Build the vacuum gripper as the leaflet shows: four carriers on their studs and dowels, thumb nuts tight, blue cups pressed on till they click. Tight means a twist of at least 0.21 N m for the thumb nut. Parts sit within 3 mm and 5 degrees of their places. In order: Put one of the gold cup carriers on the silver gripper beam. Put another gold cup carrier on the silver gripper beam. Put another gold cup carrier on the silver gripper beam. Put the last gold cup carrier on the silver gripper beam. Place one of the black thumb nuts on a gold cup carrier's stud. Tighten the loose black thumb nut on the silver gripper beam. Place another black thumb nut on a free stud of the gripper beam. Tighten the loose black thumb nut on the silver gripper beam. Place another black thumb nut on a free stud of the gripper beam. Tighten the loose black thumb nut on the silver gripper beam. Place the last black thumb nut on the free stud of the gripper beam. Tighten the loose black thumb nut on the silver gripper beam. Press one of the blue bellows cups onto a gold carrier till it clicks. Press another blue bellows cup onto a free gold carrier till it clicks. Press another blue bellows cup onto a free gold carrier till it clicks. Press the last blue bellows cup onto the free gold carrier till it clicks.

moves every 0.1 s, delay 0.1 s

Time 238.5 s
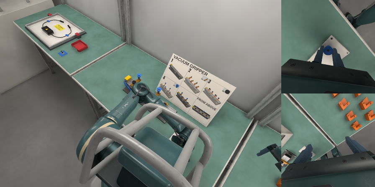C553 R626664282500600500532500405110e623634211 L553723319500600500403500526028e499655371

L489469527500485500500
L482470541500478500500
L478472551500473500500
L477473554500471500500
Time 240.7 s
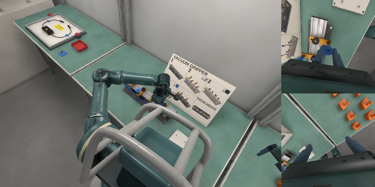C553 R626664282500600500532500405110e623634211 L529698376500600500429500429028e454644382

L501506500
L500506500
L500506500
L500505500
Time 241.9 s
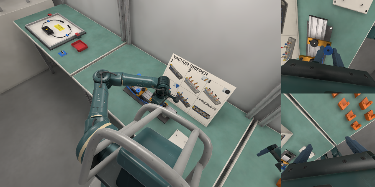C553 R625664282500600501532500405110e623634211 L530703376500600500429500429028e455646382

hold
hold
hold
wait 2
L500499500
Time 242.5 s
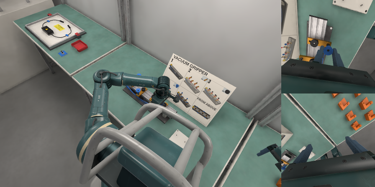C553 R626664282500600500532500405110e623634211 L530703376500600500429500429028e455646382

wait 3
L500499501500500500514
L500499501500500500512
hold
hold
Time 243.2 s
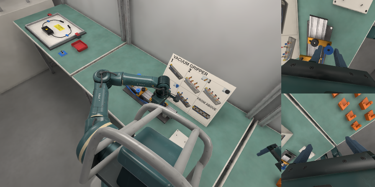C553 R626664282500600500532500405110e623634211 L530703376500600499429499429040e455646382

L500494499
L498482499
L492470498
L481464496500500499500
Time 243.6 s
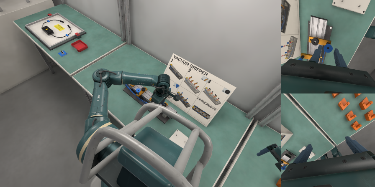C553 R626664282500600500532500405110e623634211 L529698376500600500429500429040e454645382

L470462493500500499540
L462462491500500500540
L463466491500500501540
L469474493500500501538
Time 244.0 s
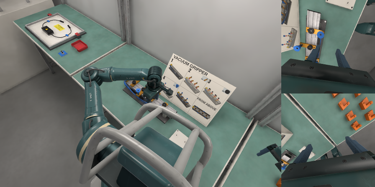C553 R625664282500600500532500405110e623634211 L516682373501600500430501429057e444640380

L479483496
L491493498
hold
hold
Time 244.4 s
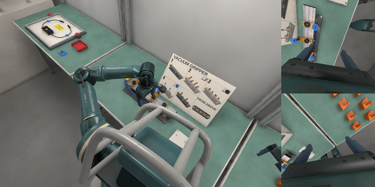C553 R625664282500600500532500405110e623634211 L509676371501600500430501429090e436638378

L500500500
hold
hold
hold
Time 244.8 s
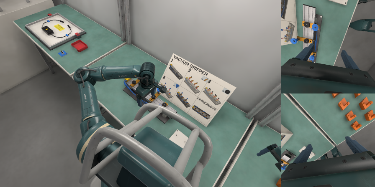C553 R626664282500600500532500405110e623634211 L509676371500600500430500429090e436638378

hold
hold
hold
hold
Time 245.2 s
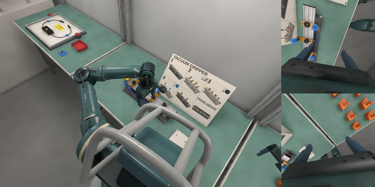C553 R626664282500600500532500405110e623634211 L509676371500600500430500429090e436638378

done
